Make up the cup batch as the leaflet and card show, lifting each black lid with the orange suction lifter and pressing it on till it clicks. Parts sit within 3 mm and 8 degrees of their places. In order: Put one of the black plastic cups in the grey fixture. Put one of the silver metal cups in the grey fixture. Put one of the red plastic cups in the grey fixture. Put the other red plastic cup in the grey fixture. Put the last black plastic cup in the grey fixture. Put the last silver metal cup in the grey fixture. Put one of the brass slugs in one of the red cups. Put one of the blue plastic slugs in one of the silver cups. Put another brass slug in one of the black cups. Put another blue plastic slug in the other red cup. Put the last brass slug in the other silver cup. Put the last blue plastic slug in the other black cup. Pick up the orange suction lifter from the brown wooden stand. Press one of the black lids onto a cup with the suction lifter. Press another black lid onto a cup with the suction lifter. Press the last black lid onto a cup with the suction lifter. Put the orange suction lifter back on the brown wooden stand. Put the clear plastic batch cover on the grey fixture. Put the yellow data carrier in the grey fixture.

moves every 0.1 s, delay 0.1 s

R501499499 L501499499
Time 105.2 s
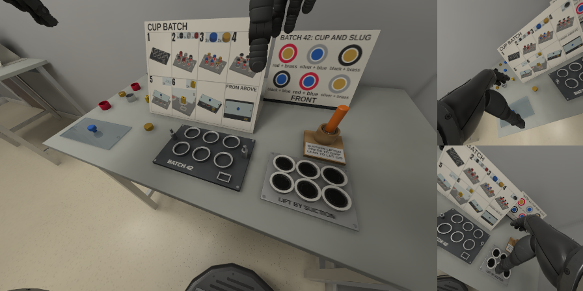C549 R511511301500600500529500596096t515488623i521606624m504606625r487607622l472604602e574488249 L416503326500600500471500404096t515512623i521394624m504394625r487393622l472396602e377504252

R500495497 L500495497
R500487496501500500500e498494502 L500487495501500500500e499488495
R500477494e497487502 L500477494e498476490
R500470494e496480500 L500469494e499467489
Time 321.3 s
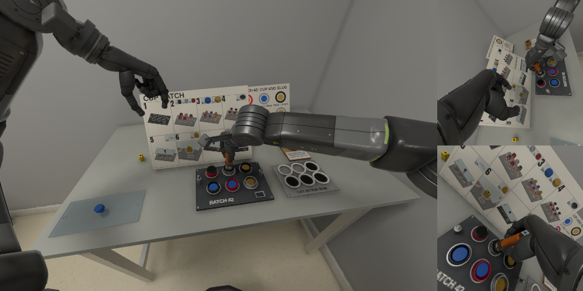C540 R505590343501600503471497596013t515531624i524559625m507559625r490543556l478542551e583537282 L456538339500600500421500439028t515483624i515423626m506457574r490460566l479461560e384538294

R501494498
R501489498
R501486498
R500488498
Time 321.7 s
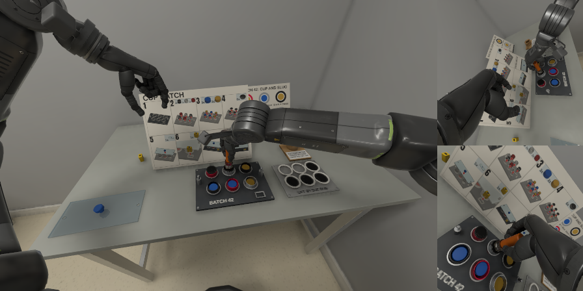C541 R505586342502600503471498596013t515531624i524559625m507559625r490543556l478542551e583535281 L456538339500600499421500439028t515483624i515423626m506457574r490460566l479461560e384537293

R500493499
hold
R501498499
hold
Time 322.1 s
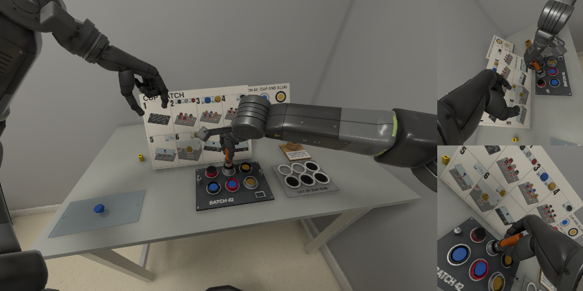C541 R505585342502600503471498596013t515531624i524559625m507559625r490543556l478542551e582535281 L456538339500600500421500439028t515483624i515423626m506457574r490460566l479461560e384537293

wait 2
R501503499501500500500
R501507499501501500500
R501510499
R501509498502500501500
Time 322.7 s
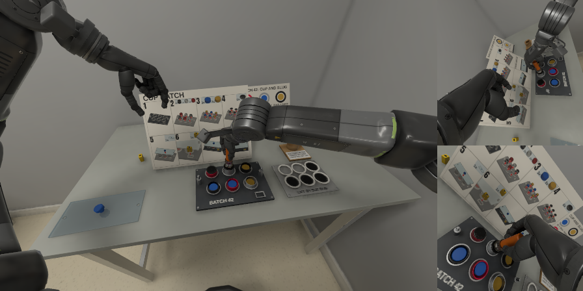C541 R505587342502600503471497596013t515531624i524559625m507559625r490543556l478542551e583536281 L456538339500600500421500439028t515483624i515423626m506457574r490460566l479461560e384537293

R502506494508500502500
R504503489514500504500e517502493
R505502485518500506500
R506504485519500506500
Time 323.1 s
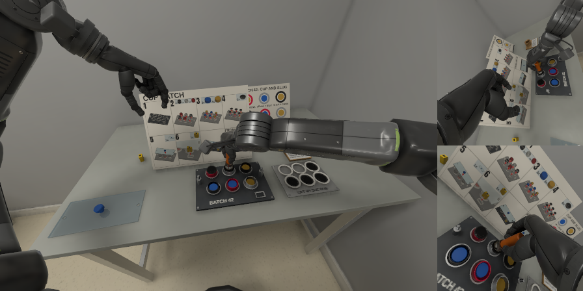C541 R505589340498599516472484595013t515531624i524559625m507559625r490543556l478542551e589537279 L456538339500600500421500439028t515483624i515423626m506457574r490460566l479461560e384537293

R505505485519500506500
R504505487517500506500
R503500491511500504500
R502494496
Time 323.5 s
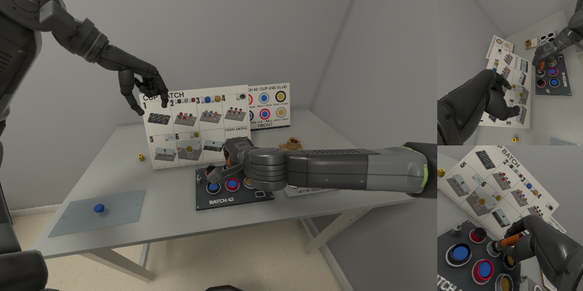C541 R506589336491591540474458587013t515531624i524559625m507560625r490543556l478542551e595544276 L455538339500600500421500439028t515483624i515423626m506457574r490460566l479461560e384537294

R501488498
R503483498499500500500
R512480497496501499500
R524479497494503498500
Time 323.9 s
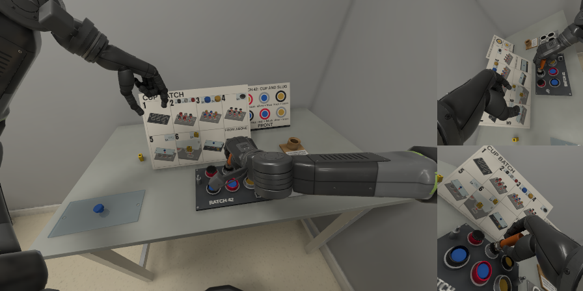C541 R507584335490591541474458587013t515531624i524559625m507560625r490543556l478542551e596539275 L455538339500600499421500439028t515483624i515423626m506457574r490460566l479461560e384537293

R537482496492504498500
R546487494490504498500
R551493493490504498500
R552496493490504498500
